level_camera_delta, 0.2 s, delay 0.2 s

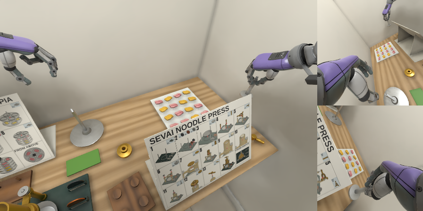R 356 328 416, 21 94 26, -75 -1 66, 4, tips 16 37 124, 24 54 125, 6 58 126, -10 43 56. L -356 257 350, 0 100 0, -77 0 -64, 52, tips 15 -13 125, 24 -80 125, 6 -80 125, -10 -40 66. Base. Head 0 48. Camera 621, 0 74 67, 100 0 0

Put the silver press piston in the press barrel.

R406489465499498502496t499512496i499495498m500491495r500500500 L500500500500500500499t500500500i500501500m500500500r500500500 E500500
